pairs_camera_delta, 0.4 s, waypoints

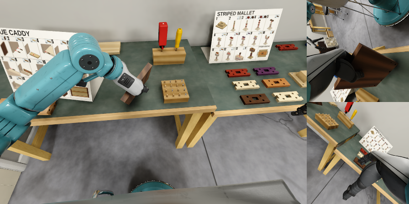R 487 84 415, 0 57 82, -9 -82 57, 96, tips 15 -12 123, 21 106 124, 4 106 125. L -64 -65 501, 7 -16 98, -79 -61 -5, 11, tips 15 -36 124, 20 -62 125, 4 -62 126. Base. Head -5 55. Camera 1342, 0 -57 -82

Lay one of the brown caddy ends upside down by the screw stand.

R: position x=+0 y=+0 z=+0 | L: position x=+9 y=+27 z=+14 rotation rx=+9.8 ry=-7.6 rz=+22.9 grip=-11 thumb thumb_x=+4 thumb_y=-42 thumb_z=-25 index index_x=-1 index_y=+30 index_z=-15 middle middle_x=+1 middle_y=+18 middle_z=-9 | base forward=+0 left=+0 turn_left=+0.0 | head pan=+0.1 tilt=+0.0
